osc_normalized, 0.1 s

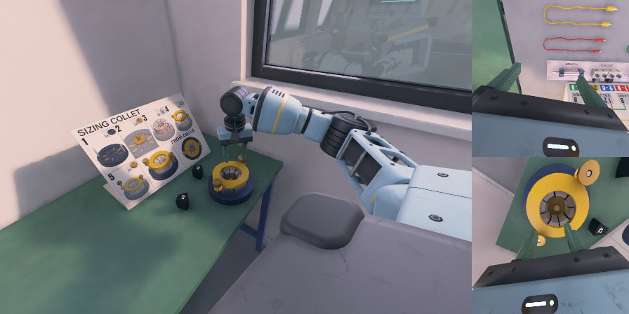R 531 -429 130, 0 1 -100, 52 85 0, 52. L 408 581 306, 0 0 -100, 0 100 0, 110. Base. Head -45 38. Camera 159 -61 540, 56 -56 -62, -71 -71 0

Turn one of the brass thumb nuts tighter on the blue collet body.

[0.011, -0.076, 0.000, 0.003, 0.003, 0.190, 0.05, 0.000, 0.000, 0.000, 0.000, 0.000, 0.000, -1.00, 0.000, 0.000, 0.000, 0.000, 0.000]
